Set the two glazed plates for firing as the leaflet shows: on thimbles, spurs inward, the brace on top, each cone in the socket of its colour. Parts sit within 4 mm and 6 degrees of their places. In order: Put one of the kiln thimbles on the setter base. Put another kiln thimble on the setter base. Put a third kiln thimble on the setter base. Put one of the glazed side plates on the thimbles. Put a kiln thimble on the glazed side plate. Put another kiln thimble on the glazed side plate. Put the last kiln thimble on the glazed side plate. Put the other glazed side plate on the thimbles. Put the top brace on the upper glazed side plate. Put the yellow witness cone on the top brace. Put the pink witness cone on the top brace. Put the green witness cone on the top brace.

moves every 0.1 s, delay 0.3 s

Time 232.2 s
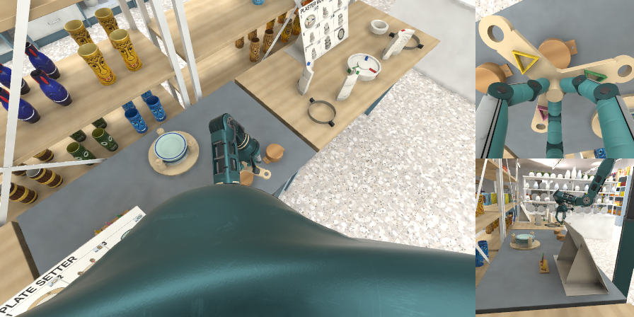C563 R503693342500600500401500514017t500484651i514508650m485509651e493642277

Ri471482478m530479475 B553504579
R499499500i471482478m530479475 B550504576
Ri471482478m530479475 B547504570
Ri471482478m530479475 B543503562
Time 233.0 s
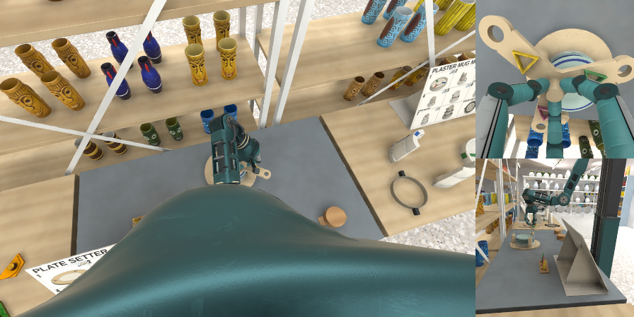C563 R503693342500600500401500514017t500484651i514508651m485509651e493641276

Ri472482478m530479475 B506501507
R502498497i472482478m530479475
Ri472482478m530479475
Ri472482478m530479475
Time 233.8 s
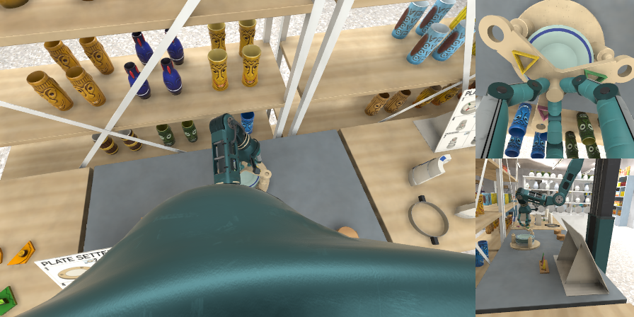C563 R503693342500600500401500514017t500484651i514508651m485509651e491642279

Ri472482478m530479475
Ri472482478m530479475
Ri472482478m530479475
R499504500i472482478m530479475 B500500500
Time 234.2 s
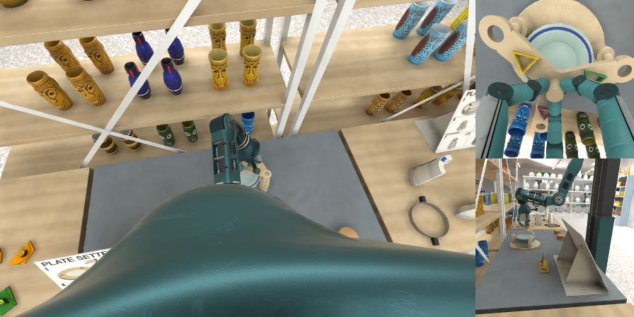C563 R503693342500600500401500514017t500484651i514508651m485509651e492642279

R498511499500501499500i472482478m530479475
R498517498500502499500t499525485i472482478m530479475
R499519498t499525485i472482478m530478475
R499519499t499525485i472482478m530478475
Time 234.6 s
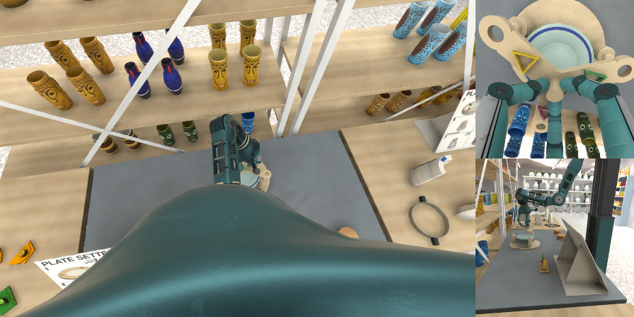C563 R503695342500600500401500514017t500484651i514508651m485509651e492642279

R500516499t499525485i472482478m530478474
R500513500t499525485i472483478m530478474
R501510501t499525485i472483478m530478474
R500505500t499525485i472483478m530478474
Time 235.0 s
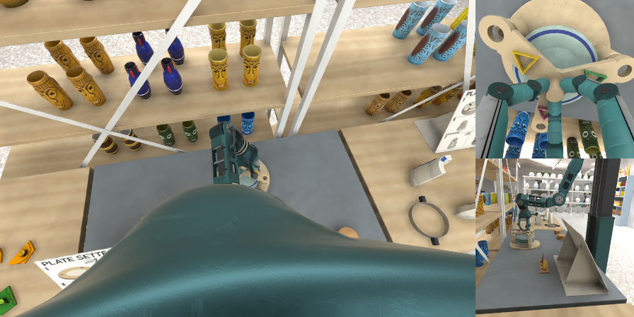C563 R503703341501600500401501516017t500484651i514508651m485509651e491642278

R500501500t499525485i472483478m530478474
Rt499525485i472483478m530478474
Rt499525485i472483478m530478474
Rt499525485i472483478m530478474
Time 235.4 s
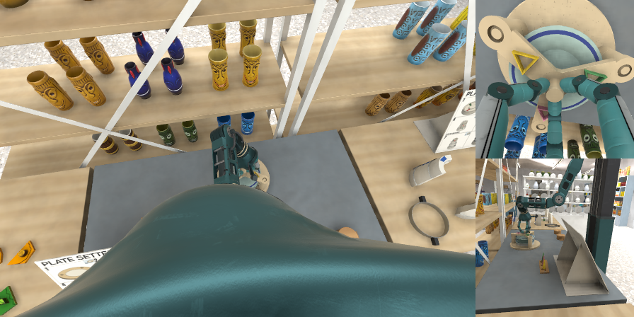C563 R503706341501600500401501516017t500484651i514508650m485509651e491642279

R500501500t500513494i485490491m517488490
R500500500t500501500i499500500m501500500
Rt500499500i501500500m499500500
Rt500499500i501501500m499500500
Rt500499499i501501499m499500499
Rt500498499i502501499m499501499
R499496498t500494500i505503500m495503500
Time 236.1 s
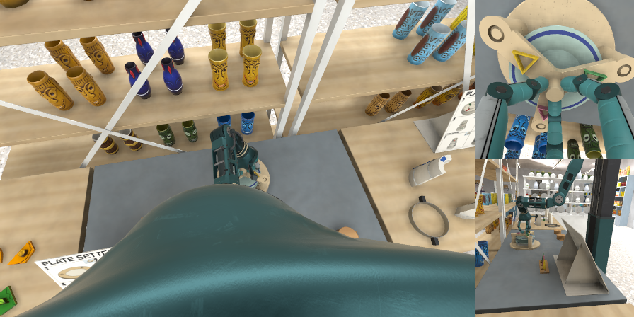C563 R503706342501600500401501516021t500482652i516509651m483510651e491642279

R498487494t500494501i505503501m495503501
R489486487500497500500i504503502
R476492479500494500500t500498501m498501501
R460498479500491500500
